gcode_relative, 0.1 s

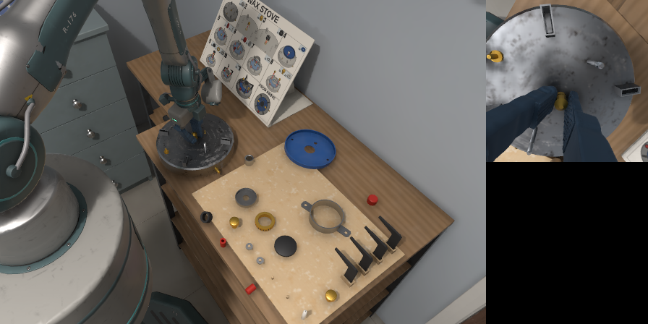R 497 193 60, 10 3 -99, 97 20 10, 16. Camera 70 -460 893, 43 45 -78, 72 -69 -1

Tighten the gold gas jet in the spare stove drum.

G91 G1 X0.0 Y0.1 Z0.0 A-0.2 B0.0 C-3.0 S6.4
